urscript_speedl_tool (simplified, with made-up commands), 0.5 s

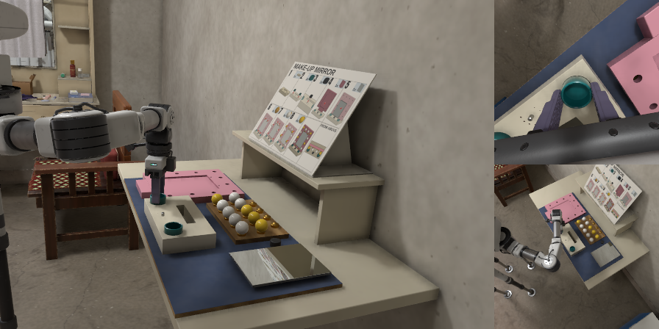R -217 432 1090, 0 100 0, 3 1 100, 42. Base. Camera 501, 2 28 96, 100 -7 0

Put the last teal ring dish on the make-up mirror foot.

speedl(in_tool([0.000, 0.000, 0.005, 0.00, 0.00, 0.00]), a=5)
rq_move(117)
set_base([0.000, 0.000, 0.000])
